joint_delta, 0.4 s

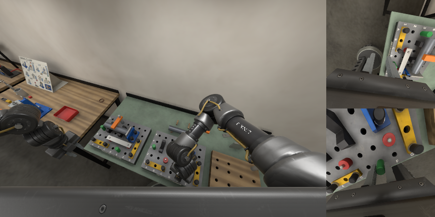R joints 69 -3 -130 124 -69 -39 73, 222 -92 98, 0 0 -100, -58 -82 0, 23. L joints 88 78 -112 130 -71 -16 25, 309 449 227, 0 0 -100, 91 -42 0, 32. Torso joints 940. Base. Head 0 51. Camera 126 0 810, 63 0 -78, 0 -100 0

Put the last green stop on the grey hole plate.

R488507497484509493477487 B500500500
